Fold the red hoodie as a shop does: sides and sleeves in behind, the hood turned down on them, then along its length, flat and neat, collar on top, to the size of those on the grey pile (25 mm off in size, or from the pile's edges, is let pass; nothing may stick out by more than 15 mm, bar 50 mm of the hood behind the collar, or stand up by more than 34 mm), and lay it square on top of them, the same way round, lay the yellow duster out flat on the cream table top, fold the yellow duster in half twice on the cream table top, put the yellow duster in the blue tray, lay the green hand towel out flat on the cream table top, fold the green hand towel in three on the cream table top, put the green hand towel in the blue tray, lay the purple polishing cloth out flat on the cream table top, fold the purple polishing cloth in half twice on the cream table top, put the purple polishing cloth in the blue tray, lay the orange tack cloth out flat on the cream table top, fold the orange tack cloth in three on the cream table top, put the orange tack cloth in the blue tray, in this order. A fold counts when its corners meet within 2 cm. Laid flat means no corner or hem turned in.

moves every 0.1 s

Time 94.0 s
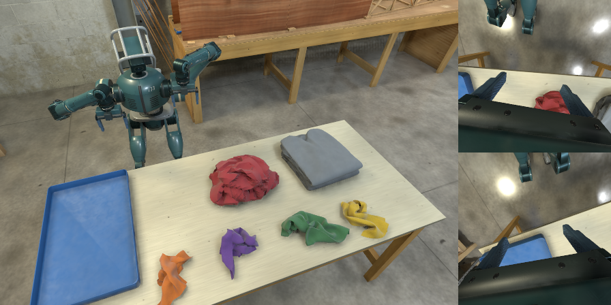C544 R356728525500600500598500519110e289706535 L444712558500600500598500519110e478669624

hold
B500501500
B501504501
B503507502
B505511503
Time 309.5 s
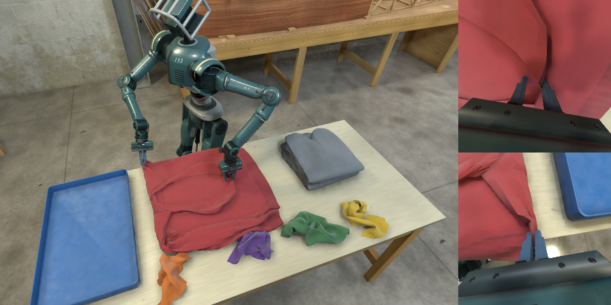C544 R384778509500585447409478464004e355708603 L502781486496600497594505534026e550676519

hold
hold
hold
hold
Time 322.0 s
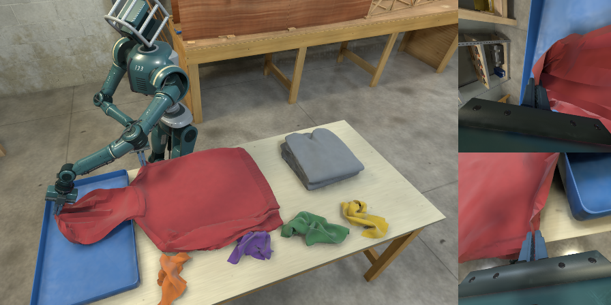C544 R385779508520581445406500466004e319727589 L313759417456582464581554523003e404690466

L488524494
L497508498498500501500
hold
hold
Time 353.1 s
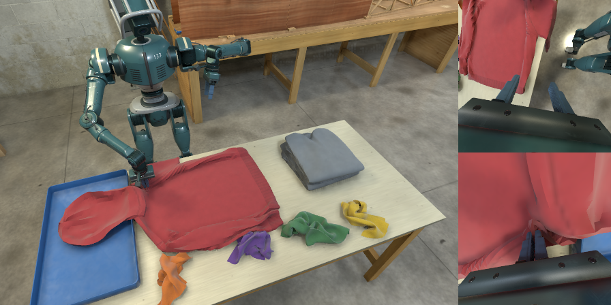C544 R397776470497600508405500468004e339704509 L474697553483594471466522591060e521667631

hold
R501500500
hold
hold
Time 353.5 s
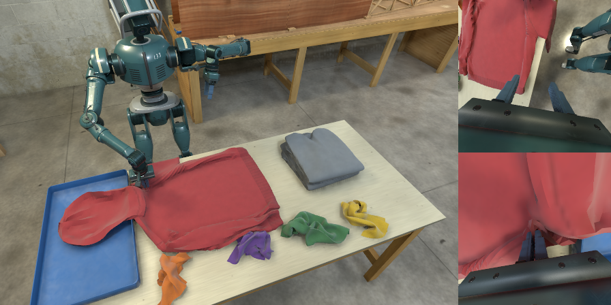C544 R397776470497600508405500468004e339704509 L474697553483594471466522591060e521667631

hold
hold
hold
hold
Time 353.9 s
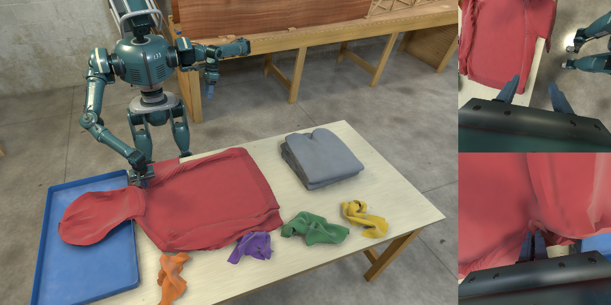C544 R397776470497600508405500468004e339704509 L474697553483594471466522591060e521667631

L500501500
L500502500
R500499500e498503499 L500504500e500505500
L500506500
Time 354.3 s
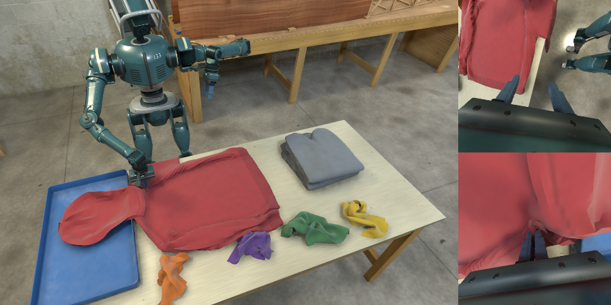C544 R397776470498600508405500468004e339705509 L474698553483594471466522591060e521668631

Re497505498 L500507500e500508499
Re497506498 L500509500e500511499
Re496507498 L500511500e500512499
Re497507497 L500513500e500512500
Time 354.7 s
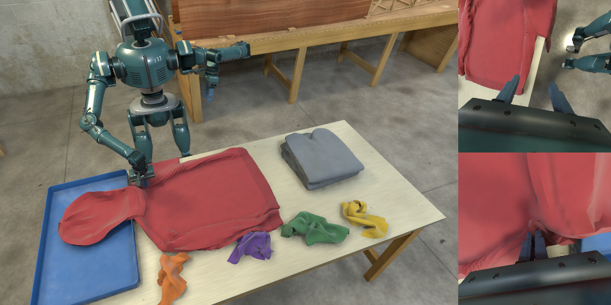C544 R397776470498600508405500468004e338707508 L474703553483594471466522591060e521672631

Re496509497 L500514500e500514500
Re496510497 L500515500e500516500
Re497510497 L500516500e500517499
Re497511497 L500518500e500518499
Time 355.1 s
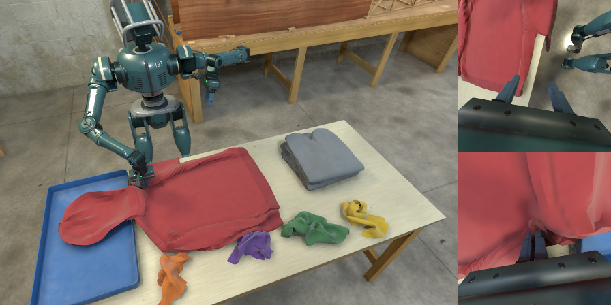C544 R397776470498600508405500468004e336711507 L474709553483594471466522591060e521679631

Re497512497 L500519500e500519500
Re497512497 L500520500e500520500
Re497511497 L500521500e500520500
Re498511497 L500521500e500520500
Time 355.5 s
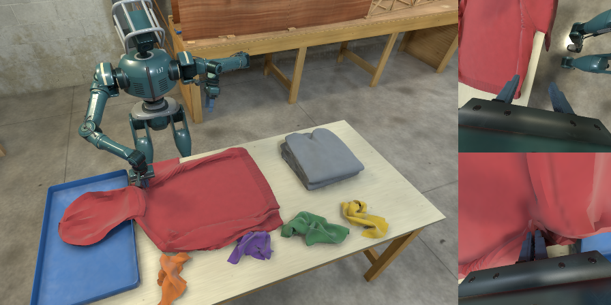C544 R397776470498600508405500468004e335717505 L474718553483594471466522591060e521688631

Re498511497 L500522500e500519501
Re498511497 L500523500e500519501
Re499512497 L500522500e500520501
Re499512497 L500521500e500521500
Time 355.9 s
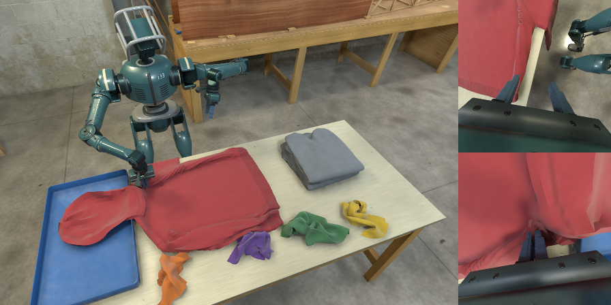C544 R397776470498600508405500468004e334722504 L474728553483594471466522591060e521697632

Re499512497 L500521500e500521500
Re500512498 L500521500e500521500
Re500512498 L500520500e500520500
Re500511498 L500520500e500520500
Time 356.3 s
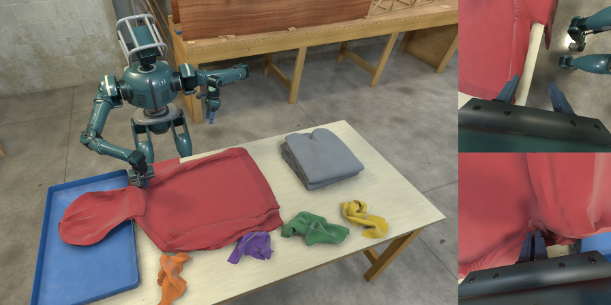C544 R397776470498600508405500468004e333727503 L474738553483594471466522591060e521706632

Re500510498 L500519500e500520500
Re501511498 L500519500e500519500
Re501510498 L500518500e500518500
Re501510498 L500517500e500518499
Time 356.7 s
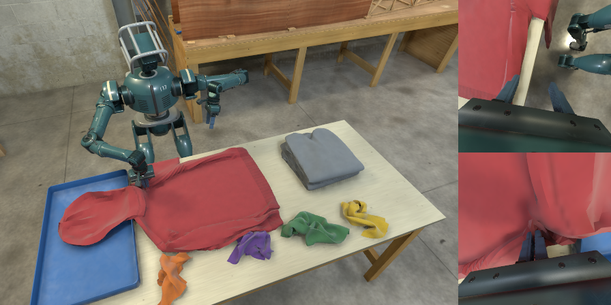C544 R397776470498600508405500468004e334732502 L474746553483594471466522591060e521714632

Re501510498 L500516500e500519499
Re502511498 L500514500e500519498
Re502509499 L500513500e500516498
Re501507499 L500512500e500513499
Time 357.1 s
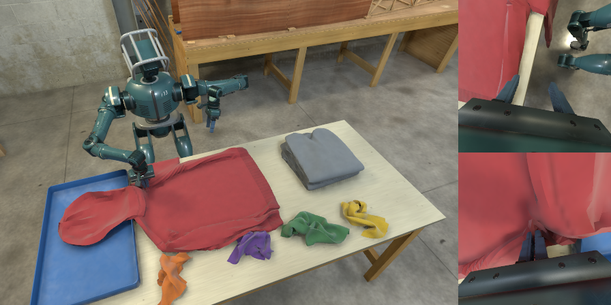C544 R397776470498600508405500468004e334736501 L474753553483594471466522591060e521722631

R500501500e501505499 L500510500e500510500
Re501505499 L500508500e500508500
L500507500
Re500503500 L500505500e500505500
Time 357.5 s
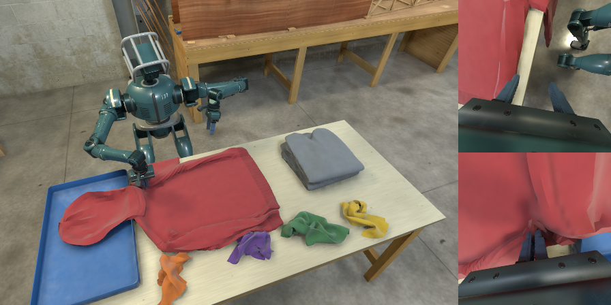C544 R397776470497600508405500468004e334738501 L474756553483594471466522591060e521726631

L500504500
hold
hold
hold
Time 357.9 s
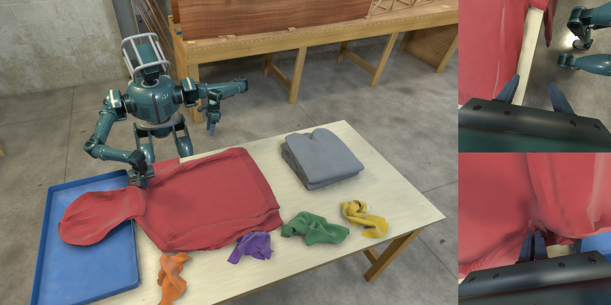C544 R397776470498600508405500468004e334738501 L474757553483594471466522591060e521727631

L497501499501500500500
L483506495504500498500
L467511490508500496500
L459515487510500495500
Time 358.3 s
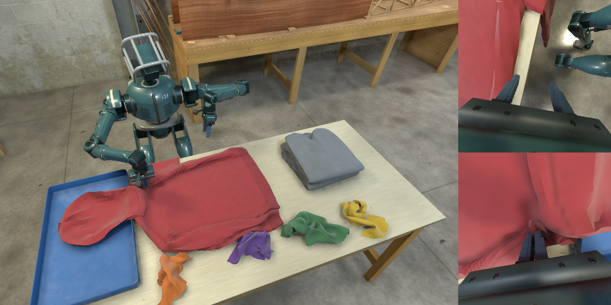C544 R397776470497600508405500468004e334739501 L466760551486596477467517593060e522726618

L458516487510500495500
L459515488510500495500e486492429
L462516489509500496500
L472524497506500497500
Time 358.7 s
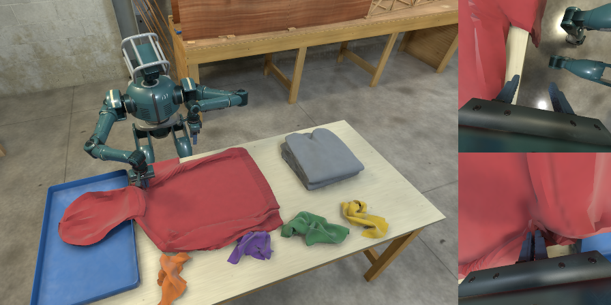C544 R397776470497600508405500468004e334739501 L448767545493599492467505594060e517723586

L483533505
L488535507501500500500
L489536506
L489536505
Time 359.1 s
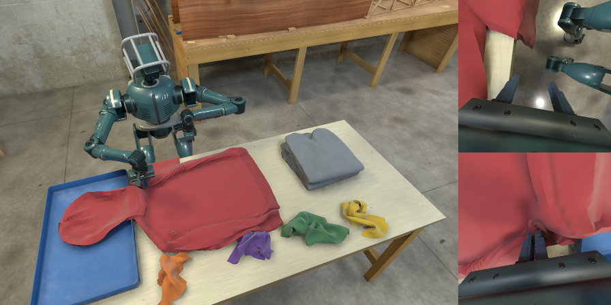C544 R397776470498600508405500468004e334739501 L442782547495600495467503594060e514730579

L490535506500500499500
L490535507501500499500e492516489
L490537507
L492541504497500503500
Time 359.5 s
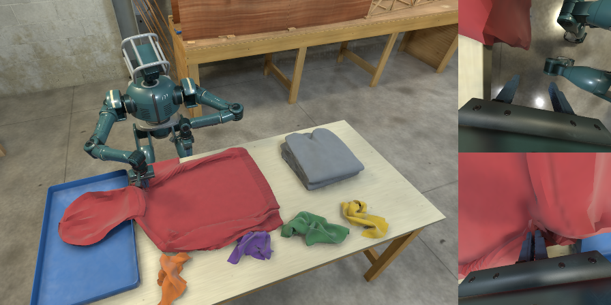C544 R397776470497600508405500468004e334739501 L437799550496600497467502594060e511738575

L495545502494500507500
L496547500493500509500
L497548498493500509500
L498548498493500509500
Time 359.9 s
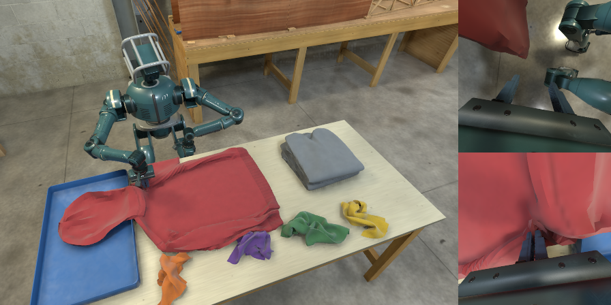C544 R397776470498600508405500468004e335739501 L435819550484598487467507594060e513751583

L498547499493500509500e502520520
L498547499493500509500
L498543499494500508500
L500526500496500504500
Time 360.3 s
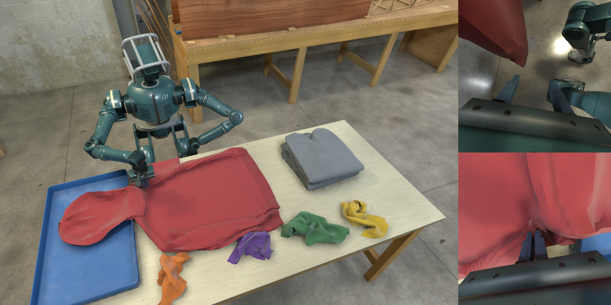C544 R397776470498600508405500468004e334739501 L434838550473594479466511593060e512760591

hold
hold
L500500499
L500501499500500502525
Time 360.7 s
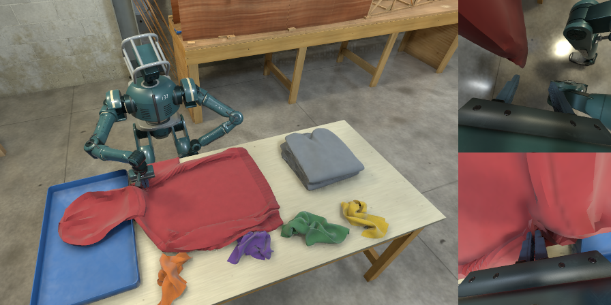C544 R397776470498600508405500468004e335739501 L434842550471593476466513593060e512761592

L504506497498501507500
L508512495496501513500
L510514495495501515500
L510514495495501515500e504490504
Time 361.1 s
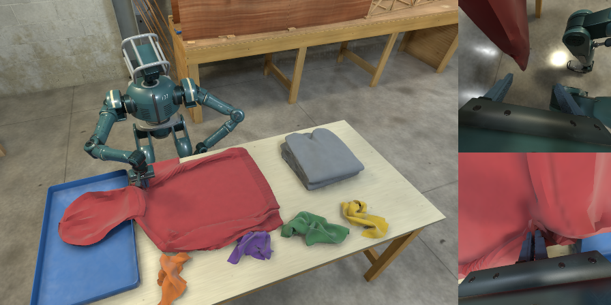C544 R397776470498600508405500468004e335739501 L437846548456586472465512593085e515760597

L510513495496501516500
L510512493495501515500
L511513492494500514500e492485461
L512512491495500515500e487492462
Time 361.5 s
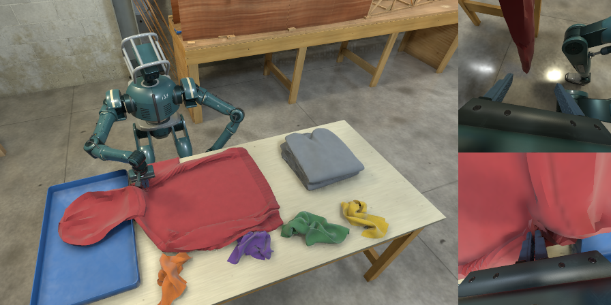C544 R397776470497600508405500468004e334739501 L441852545438571467463511592085e513753587

L506511489496501514500
L494511489498503513500e484516482
L489511487498502513500
L489510487498502513500e484525494
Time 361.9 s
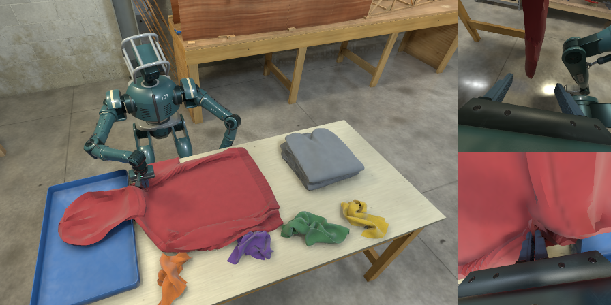C544 R397776470497600508405500468004e334739501 L441857540424555465464508593085e506759577

L489509487498502512500
L489510487499501512500e480526496
L492507491499501508500
hold
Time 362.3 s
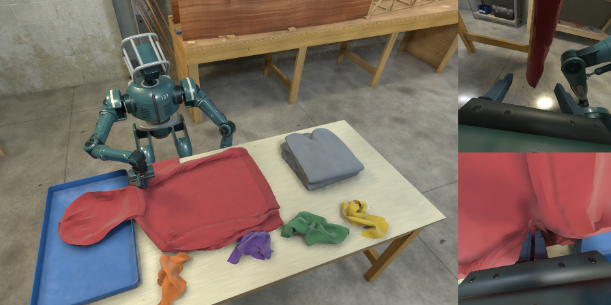C544 R397776470498600508405500468004e334739501 L437861535415540466465504594085e499769575

hold
hold
L489505496
L478511492
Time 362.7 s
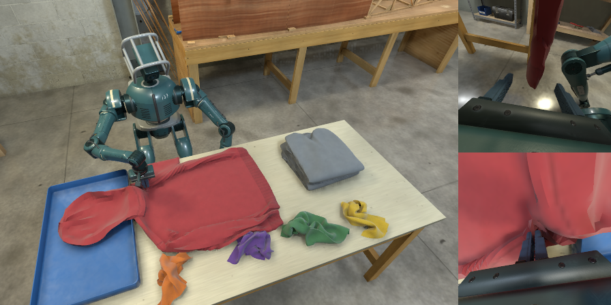C544 R397776470497600508405500468004e334739501 L435862534415540466465504594085e497770574

L474514492
L475513492500499499500
L475514492
L480512493
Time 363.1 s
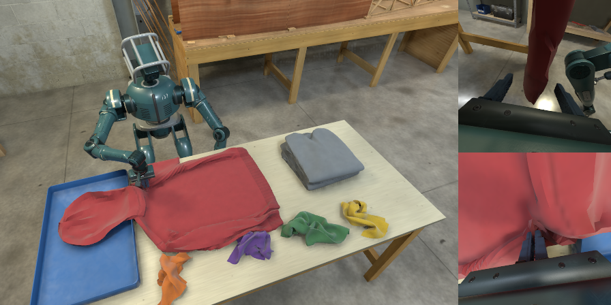C544 R397776470497600508405500468004e334739501 L423868530415541466465505593085e489777572

L489506496
hold
L500500500
hold
L500500500500500500460
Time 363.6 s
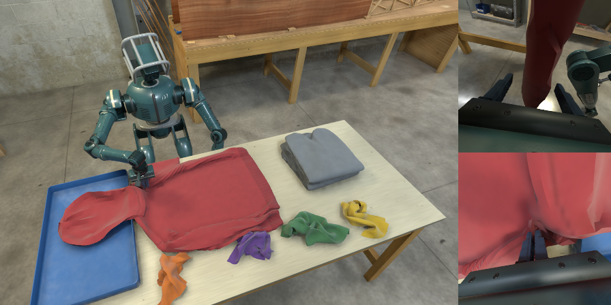C544 R397776470498600508405500468004e334739501 L421870529416541466464505593085e486779571

L500500500500500500460
L500500500500500500460
L500500500500500500460
L500500500500500500460
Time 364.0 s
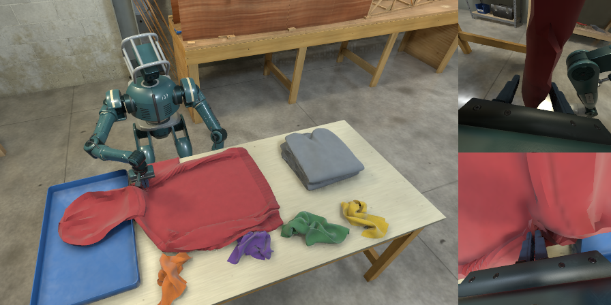C544 R397776470497600508405500468004e334739501 L421870529416541466464505593059e486779571

L500500500500500500460
L500500500500500500460
L500500500500500500463
hold
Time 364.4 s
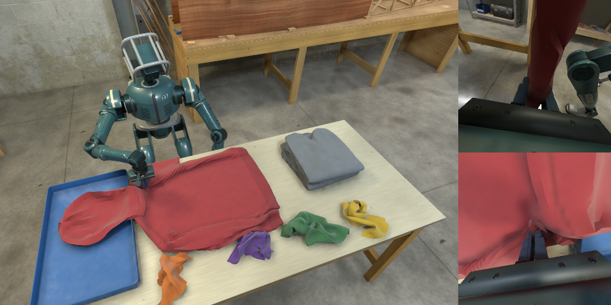C544 R397776470497600508405500468004e334739501 L421870529416541466464505593019e486779571

hold
hold
hold
hold
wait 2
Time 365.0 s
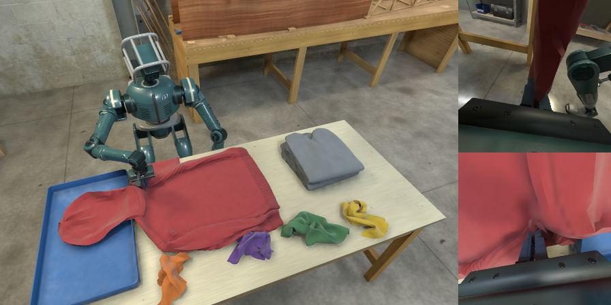C544 R397776470497600508405500468004e334739501 L421870529416541466464505593005e486779571

L505494508501499494500
L509486515502498488500
L510482517503499486500
L509483517503499486500
